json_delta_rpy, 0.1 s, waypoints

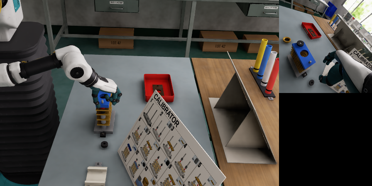R 462 -444 989, 0 1 -100, 92 39 0, 44, tips 15 17 125, 24 76 125, 6 76 125, -10 40 66, -22 39 60. Base. Camera 498 -1347 1683, 8 81 -58, 100 -8 3

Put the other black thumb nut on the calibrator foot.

{"arm": {"position": {"x": -2.3, "y": -29.8, "z": -37.5}, "rotation": {"roll": -0.4, "pitch": 0.1, "yaw": 1.3}, "thumb": {"thumb_x": -0.1, "thumb_y": -0.9, "thumb_z": -0.1}, "index": {"index_x": -0.5, "index_y": -0.4, "index_z": 0.0}, "ring": {"ring_x": 0.0, "ring_y": 0.0, "ring_z": 0.1}, "little": {"little_x": 0.2, "little_y": 0.0, "little_z": 0.1}}, "base": {"forward": -0.3, "left": 0.0, "turn_left": 0.0}}
